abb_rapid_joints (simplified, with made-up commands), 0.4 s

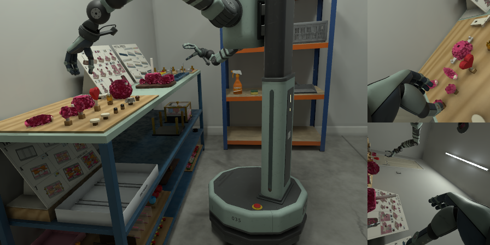R joints 51 43 107 39 -62 -75 -91, 587 -277 957, 65 71 -26, -24 52 82, 81, tips 13 -10 103, 18 89 104, 3 89 105, -11 90 102. L joints 147 53 -68 64 -48 -22 -20, 338 718 958, 0 0 -100, -94 -34 0, 38, tips 12 -14 104, 18 -65 106, 3 -65 105, -10 -65 102. Torso joints 705. Base. Camera -467 1289 1026, 56 -78 -28, -82 -56 -7
T_ROB_R: MoveAbsJ [51.1,43.1,107.5,39.1,-62.3,-75.4,-91.1], v10, fine, tool0;
T_ROB_R: g_MoveTo 80.6;
T_ROB_R: Set_thumb [12.5,-10.3,103.3];
T_ROB_R: Set_index [17.8,89.0,104.3];
T_ROB_R: Set_middle [3.3,89.5,105.3];
T_ROB_R: Set_ring [-10.5,89.9,102.2];
T_ROB_L: MoveAbsJ [147.1,52.7,-68.1,63.9,-48.0,-21.5,-20.2], v10, fine, tool0;
T_ROB_L: g_MoveTo 38.3;
T_ROB_L: Set_thumb [12.3,-13.8,104.3];
T_ROB_L: Set_index [18.0,-64.7,105.6];
T_ROB_L: Set_middle [3.3,-64.8,105.4];
T_ROB_L: Set_ring [-10.5,-65.4,102.2];
Set_torso [705.2];
Set_base [0.0,0.0,0.0];

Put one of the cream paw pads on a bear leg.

T_ROB_R: MoveAbsJ [51.1,42.9,107.4,38.9,-62.2,-75.4,-91.2], v50, fine, tool0;
T_ROB_R: Set_thumb [12.5,-10.2,103.3];
T_ROB_L: MoveAbsJ [146.9,52.8,-67.8,63.7,-47.9,-21.6,-20.1], v150, fine, tool0;
T_ROB_L: g_MoveTo 38.7;
T_ROB_L: Set_thumb [12.1,-13.9,104.3];
T_ROB_L: Set_index [18.0,-65.4,105.5];
T_ROB_L: Set_middle [3.4,-65.2,105.3];
T_ROB_L: Set_ring [-10.4,-65.5,102.3];
Set_base [-14.4,-8.0,2.5];
